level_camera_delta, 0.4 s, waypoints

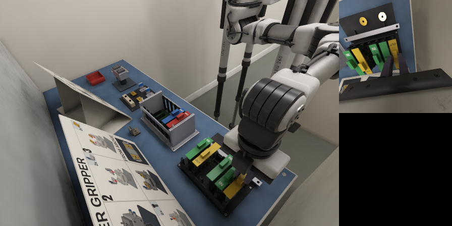R 132 403 190, 0 100 0, 61 0 -79, 16. Base. Camera 535, -8 68 73, 99 12 0

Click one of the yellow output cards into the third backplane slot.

R501518501500500500500 B500500500
